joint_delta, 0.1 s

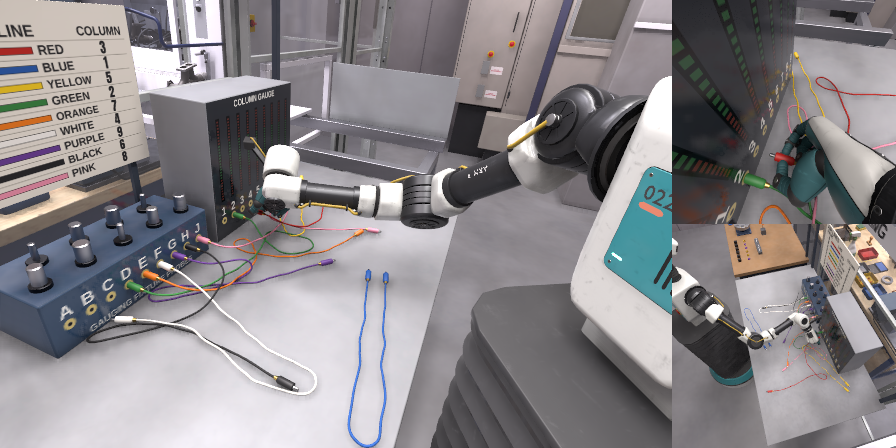R joints 14 47 75 11 -80 130, 439 -671 44, 55 -12 -83, -55 -80 -24, 2, tips 18 34 106, 19 57 108, 6 45 63, -10 43 56, -22 42 51. Torso joints 370. Base. Camera 419 221 515, -19 -86 -48, -98 17 8

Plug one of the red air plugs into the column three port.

R511490477489514493498t500504498i501496498m500500500r500500500l500500500 B500500500
